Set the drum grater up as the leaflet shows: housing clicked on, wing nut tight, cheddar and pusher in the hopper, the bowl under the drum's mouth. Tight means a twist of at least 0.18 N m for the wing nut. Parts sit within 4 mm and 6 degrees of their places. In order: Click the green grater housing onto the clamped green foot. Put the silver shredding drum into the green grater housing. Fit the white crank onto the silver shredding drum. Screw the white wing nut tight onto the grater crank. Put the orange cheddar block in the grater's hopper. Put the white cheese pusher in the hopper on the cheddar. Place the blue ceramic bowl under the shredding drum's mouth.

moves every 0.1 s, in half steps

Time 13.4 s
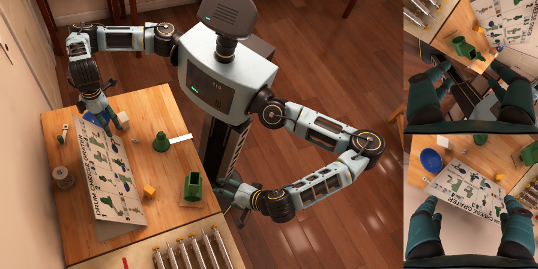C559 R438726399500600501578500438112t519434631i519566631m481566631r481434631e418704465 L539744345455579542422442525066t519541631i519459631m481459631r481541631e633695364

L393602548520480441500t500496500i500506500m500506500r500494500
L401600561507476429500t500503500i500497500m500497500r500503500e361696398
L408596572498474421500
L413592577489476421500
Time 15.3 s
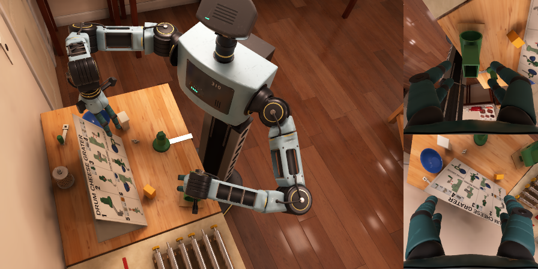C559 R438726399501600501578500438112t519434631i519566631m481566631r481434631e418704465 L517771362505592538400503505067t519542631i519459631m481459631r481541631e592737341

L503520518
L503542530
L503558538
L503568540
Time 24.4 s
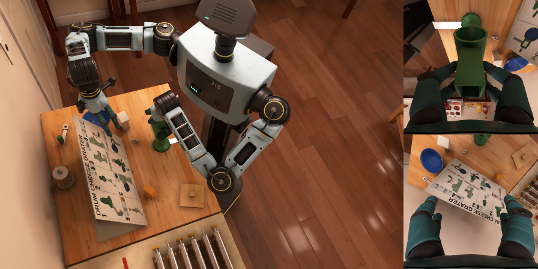C559 R438726399501600500578500438112t519434631i519566631m481566631r481434631e418703465 L482768430490592538406504466033t519524630i519474631m481475631r481525631e539747360

L504526499
L504518499
L502508500
L504504499
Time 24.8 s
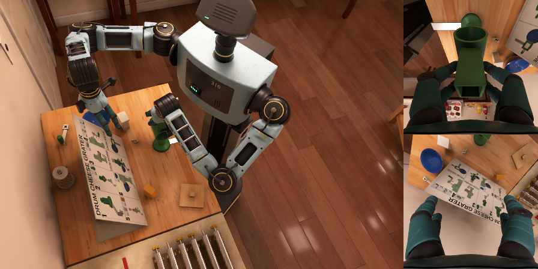C559 R438726399501600500578500438112t519434631i519566631m481566631r481434631e418703465 L482771430490592538406504466033t519524630i519475631m481475631r481525631e540748360

L502496500
L502492500
L502490500
hold
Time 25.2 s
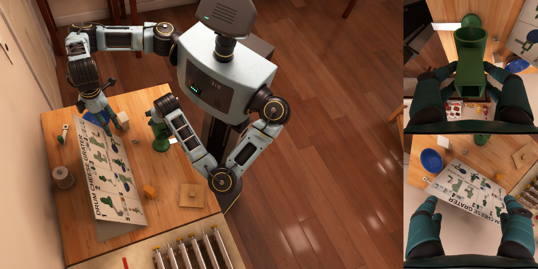C559 R438726399501600501578500438112t519434631i519566631m481566631r481434631e418703465 L482771430490592538406504466033t519524630i519475631m481475631r481525631e540748360

hold
hold
R494510499492502501500t500512500i500488500m500488500r500512500e497498519 Lt500490497i500518494m500518494r500483495
R479524498484504503500e495500540 Lt499500500i500500499m500499500r500499500
R456546492472508503500t500511500i500489500m500489500r500511500e492512569 Lt500502500i500498500m500498500r500502500
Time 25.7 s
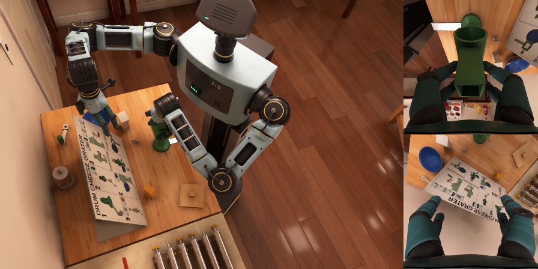C559 R437727399500600498578499437099t519443632i519558632m481558632r481442632e417703467 L482771430490592538406504466035t519525630i519473631m481474631r481525631e540747360

R435564488466514502500t500510499i500490499m500490499r500510499 L504492499500500500500t500504500i500496500m500496500r500504500
R415576479468522502500t500511500i500490500m500490500r500510500 L505486495t500511500i500491500m500491500r500511500
R401580472478534500500t500510500i500489500m500489500r500511500 L508478488t500514501i500487500m500487500r500513500
R392578467495546497500t500503500i500494500m500494500r500506500 L512460475498504500500t500510501i500491500m500490500r500510500
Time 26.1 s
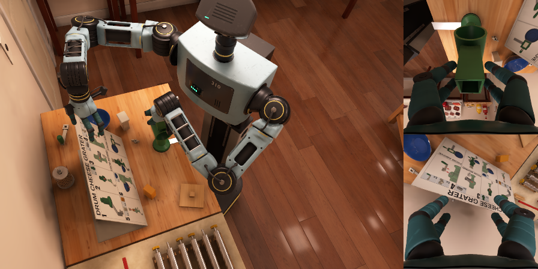C559 R425737396499598483571489431075t519455631i519547631m481547631r481453631e417707477 L482768430490592538406504466052t518534631i519466631m481466631r481534631e540747360

R388576464513556495500t500511499i500483499m500483499r500517499 L519444460494508501500m500495500
R388578466528560495500t500502500i500497500m500497500r500503500 L528436440487520505500t500501500
R395586471533558494500t500512499i500484499m500484499r500516499 L538438422477532506500e510444453
R406598475530550497500t500496500i500505500m500505500r500495500 L549446403471542507500e526424434
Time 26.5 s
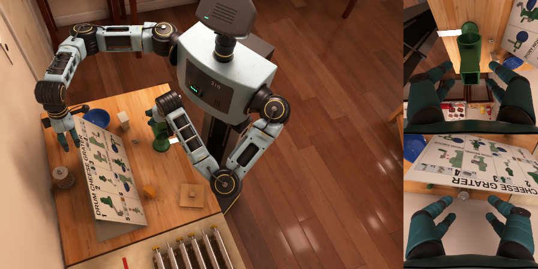C559 R408749390499600493548494413059t519462631i519537631m481537631r481463631e417710469 L485760422491594534404500473062t518539631i519461631m481461631r481539631e540742355

R419610480522540498500 L559454391469548510500e549410422
R430624483512530500500 L566460384471548509500e571420422
R440630485502522502500 L570464381477546510500e593440430
R450630485496514503500 L573466381484544511500e614448436
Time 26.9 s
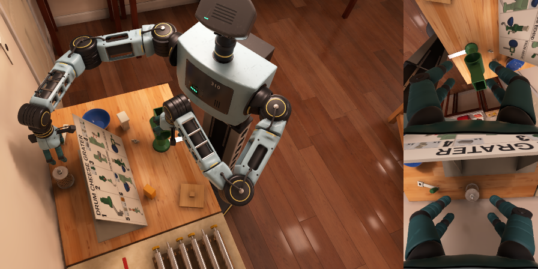C559 R395767387501600502531502405067t519458631i519541631m481541631r481459631e419715459 L493753405492597522400492497062t518539631i519461631m481461631r481539631e549730343

R457624488492510503500 L575468378490540512500e634452445
R466604490492506503500 L579468378494538513500
R476578492492504503500 L579466378501536516500
R487548496 L582460383508536521500
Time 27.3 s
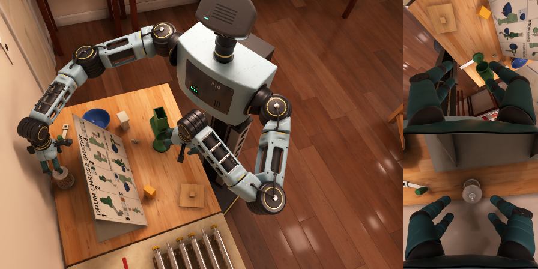C559 R389784385500600499527499404068t519458631i519542631m481542631r481458631e421722455 L503748387488597520403485518062t518539631i519461631m481461631r481539631e571724336

L581454387516534530500
L578440396522530541500
R502502502 L576428403526524552500
L571418414525516556500
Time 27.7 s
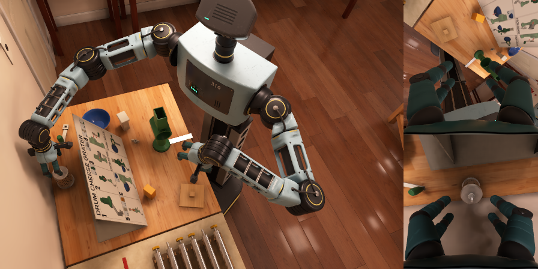C559 R388787385500600498527498404068t519458631i519542631m481542631r481458631e421723455 L514740371475591533412465531062t518539631i519461631m481461631r481539631e599722338

L565414425520506555500
L552424442514500544500
L539440456508496533500
L524462473
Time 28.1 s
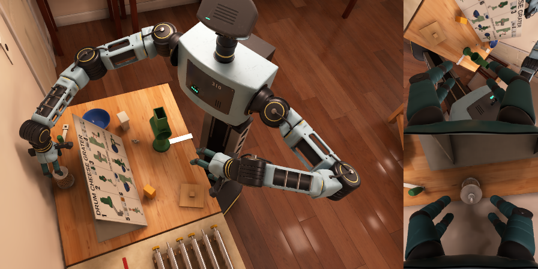C559 R389787385499600498527498404068t519458631i519542631m481542631r481458631e421723455 L523728361454578542424441528062t518539631i519461631m481461631r481539631e621713349

hold
hold
L502496500
hold
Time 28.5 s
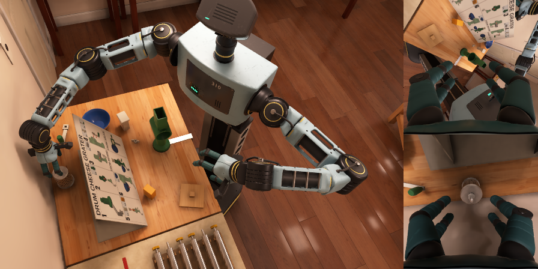C559 R388787385500600498527498404068t519458631i519542631m481542631r481458631e422723455 L524725359451576542427438527062t519539631i519461631m481461631r481539631e624710352

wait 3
L501500504
R503498504
hold
L501500504
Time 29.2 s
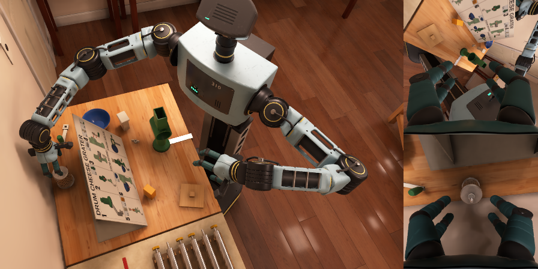C559 R388787385499600498527498404068t519458631i519542631m481542631r481458631e421723455 L524725359451576542427438527062t518539631i519461631m481461631r481539631e624710352

hold
hold
R503510504
R503526504
R502554502
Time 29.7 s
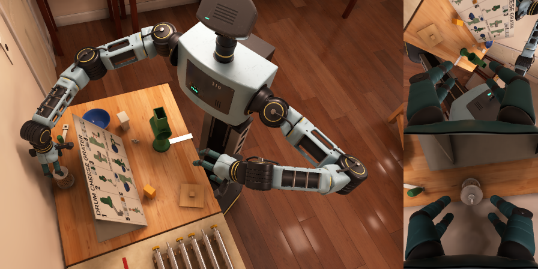C559 R389789385500600498527498404068t519458631i519542631m481542631r481458631e422724455 L524725359451576542427438527062t518539631i519461631m481461631r481539631e624710351

R502578502500502500500
R502590500
R502592500
R502574500
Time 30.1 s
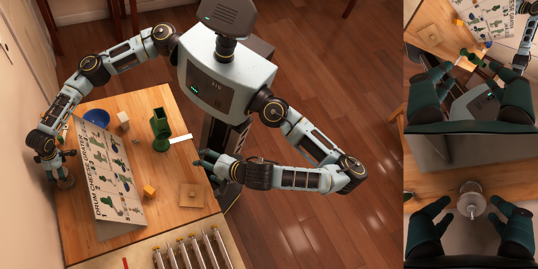C559 R389802385500600498526499403068t519458631i519542631m481542631r481458631e424729452 L524725359451576542427438527062t518539631i519461631m481461631r481539631e624710351

R502552502
hold
hold
hold
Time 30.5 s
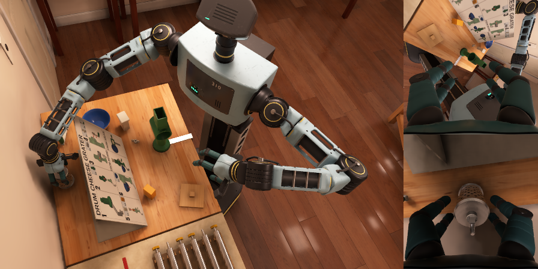C559 R389807385500600498526498403068t519458631i519542631m481542631r481458631e426731450 L524725359451576542427438527062t518539631i519461631m481461631r481539631e624710351

hold
R500500502
hold
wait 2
Rt500506500i500494500m500494500r500506500
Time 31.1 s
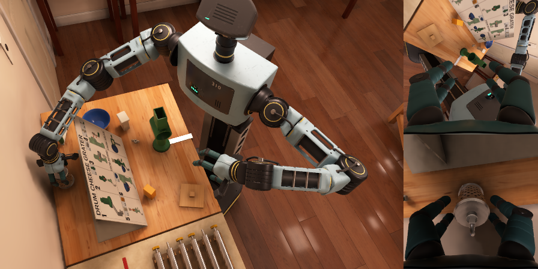C559 R389808385500600498526498403068t519458631i519542631m481542631r481458631e426732450 L524725359451576542427438527062t518539631i519461631m481461631r481539631e624710351

Rt500512500i500488500m500488500r500512500
Rt500512500
Rt500512500i500488500m500488500r500512500
R502498502t500502499i500497499m500497499r500503499
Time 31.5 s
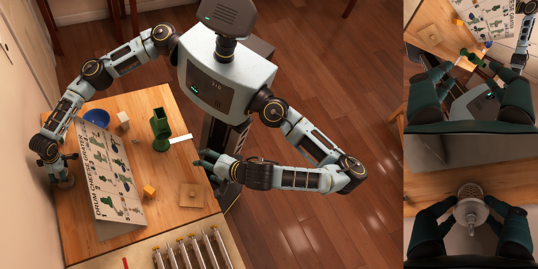C559 R389808385500600498526498403045t519470631i519531631m481531631r481469631e426732450 L524725359451576542427438527062t518539631i519461631m481461631r481539631e624710351

Rt500507498i500487497m500486497r500513497
Rt500515496i500475492m500474492r500525492
R502496502t500521494i500467488m500467488r500533488
R501488504i500469488
R501478504
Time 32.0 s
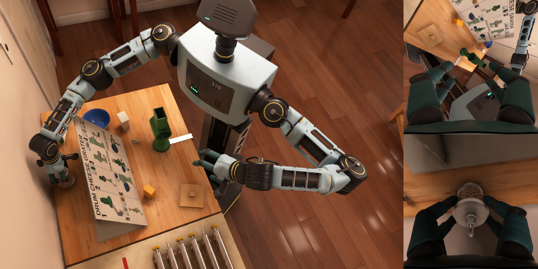C559 R389807384500600498526498403041t519472630i519528631m481529631r481471631e426731450 L524725359451576542427438527062t518539631i519461631m481461631r481539631e624710351

R501462504
R501448504
R500442502
R500448502
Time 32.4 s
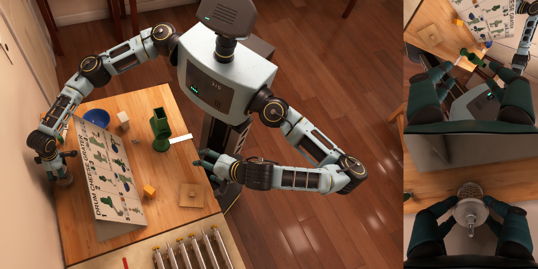C559 R389801385499600498526498403040t519472630i519528631m481529631r481471631e424729452 L524725359451576542427438527062t518539631i519461631m481461631r481539631e624710351

R502464502
hold
hold
hold
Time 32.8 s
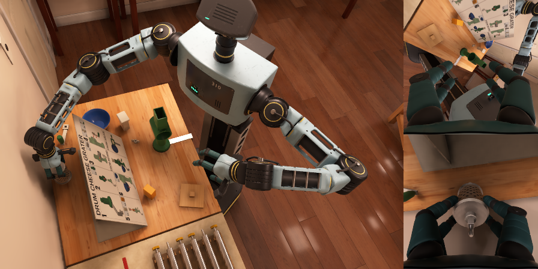C559 R389797384499600498526498403040t519472630i519528630m481529631r481471631e423728453 L524725359451576542427438527062t518539631i519461631m481461631r481539631e624710351

hold
R501480504 L494498503514494499500t500506500i500494500m500494500r500506500
R500458502 L484496501530486497500t500512500i500488500m500488500r500512500
R500420502 L469496500559474491500
